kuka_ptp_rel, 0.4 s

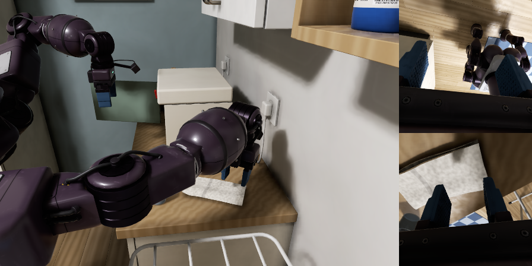R joints 140 26 -75 41 91 -95 -10, 904 48 863, -5 1 -100, 82 -57 -5, 46. L joints 90 137 -25 133 129 -83 39, 533 351 1002, 0 0 -100, 0 -100 0, 94. Torso joints 16. Camera 728 -550 1292, 11 89 -44, 99 -13 0

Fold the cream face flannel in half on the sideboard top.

R: PTP_REL {A1 0.14, A2 -2.02, A3 0.97, A4 -5.93, A5 -0.19, A6 -0.76, A7 -16.46}
L: PTP_REL {A1 0.08, A2 0.05, A3 -0.10, A4 0.01, A5 0.01, A6 0.02, A7 -0.06}
